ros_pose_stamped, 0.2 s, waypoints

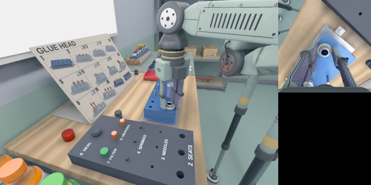R 465 216 31, 0 0 -100, 79 62 0, 33. Base. Camera 434 593 277, 30 -82 -48, -95 -31 -6
pose: {position: {x: 0.4652, y: 0.2157, z: 0.0311}, orientation: {x: 0.438, y: 0.899, z: 0.000, w: 0.002}}
gripper: {position: 0.0328}
base: {forward: 0.0000, left: 0.0000, turn_left: 0.000}

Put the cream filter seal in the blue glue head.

gripper: {position: 0.0470}
base: {forward: 0.0000, left: 0.0001, turn_left: 0.000}
